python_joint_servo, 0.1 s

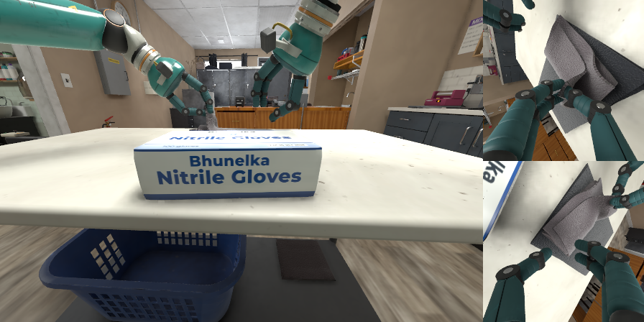R joints 99 55 -55 109 -109 74 -144, 572 -34 952, 43 36 -82, 63 53 57, 34, tips 0 -26 145, 12 25 147, -12 25 147. L joints 90 66 -54 84 -68 55 142, 641 125 942, 27 -70 -67, -25 62 -75, 0, tips 0 5 146, 12 -6 147, -12 -4 148. Torso joints 397. Head 3 20. Camera 190 5 963, 94 5 -34, 5 -100 0
right.servo_j([1.720, 0.967, -0.967, 1.903, -1.906, 1.288, -2.521])
right.gripper.move(0.034)
right.move_thumb(0.000, -0.026, 0.145)
right.move_index(0.012, 0.025, 0.147)
right.move_middle(-0.012, 0.025, 0.147)
left.servo_j([1.569, 1.146, -0.941, 1.473, -1.179, 0.963, 2.484])
left.gripper.move(0.000)
left.move_thumb(0.000, 0.005, 0.146)
left.move_index(0.012, -0.006, 0.147)
left.move_middle(-0.012, -0.004, 0.148)
torso.move(0.397)
head.move(0.052, 0.350)

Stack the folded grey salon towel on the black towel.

right.servo_j([1.722, 0.960, -0.971, 1.904, -1.919, 1.291, -2.505])
right.move_thumb(0.000, -0.025, 0.145)
right.move_index(0.012, 0.024, 0.147)
right.move_middle(-0.012, 0.024, 0.147)
left.servo_j([1.570, 1.144, -0.941, 1.470, -1.178, 0.964, 2.483])
left.move_thumb(0.000, -0.010, 0.139)
left.move_index(0.012, 0.004, 0.142)
left.move_middle(-0.012, 0.008, 0.142)
